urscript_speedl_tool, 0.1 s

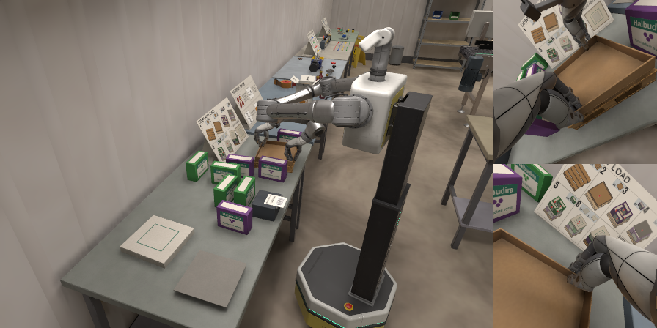R 89 919 1765, -1 100 -2, -97 -1 25, 1, tips 17 41 134, 25 57 137, 6 59 135, -11 59 131. L 258 919 1596, -1 100 -3, 97 1 -26, 4, tips 16 -36 135, 25 -56 135, 6 -57 134, -12 -57 131. Base. Camera 986, 0 51 86, 100 0 0

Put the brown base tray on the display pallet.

speedl(in_tool([0.003, 0.004, -0.097, 0.00, 0.00, 0.00]), a=5) # right
rq_move(229) # right
set_thumb([-0.005, -0.042, 0.003]) # right
set_index([0.000, 0.046, -0.015]) # right
set_middle([0.000, 0.038, 0.005]) # right
set_ring([0.000, 0.038, 0.005]) # right
speedl(in_tool([-0.003, -0.004, -0.103, 0.00, 0.00, 0.00]), a=5) # left
rq_move(232) # left
set_thumb([-0.002, 0.033, -0.005]) # left
set_index([0.000, -0.042, 0.001]) # left
set_middle([0.000, -0.041, 0.000]) # left
set_ring([0.000, -0.041, 0.000]) # left
set_base([0.000, 0.000, 0.00])
